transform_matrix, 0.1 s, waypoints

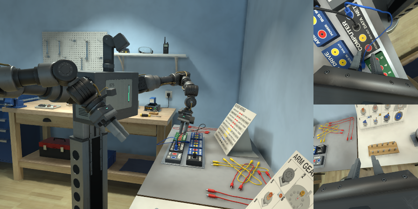R 472 -365 279, 64 30 -71, 42 -91 0, 32. L 357 364 95, -10 -25 -96, -92 38 0, 28. Base. Camera 947 -925 513, -52 84 -16, 85 53 3
right matrix: 0.640 0.423 0.641 0.472 0.302 -0.906 0.297 -0.365 0.706 0.003 -0.708 0.279; gripper: 0.032
left matrix: -0.370 -0.923 -0.102 0.357 -0.889 0.384 -0.250 0.364 0.270 -0.002 -0.963 0.095; gripper: 0.028
base: 0.000 0.000 0.000

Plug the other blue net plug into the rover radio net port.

right matrix: 0.639 0.430 0.638 0.472 0.312 -0.903 0.296 -0.365 0.703 0.010 -0.711 0.279
left matrix: -0.368 -0.924 -0.103 0.362 -0.890 0.382 -0.249 0.372 0.269 0.000 -0.963 0.071
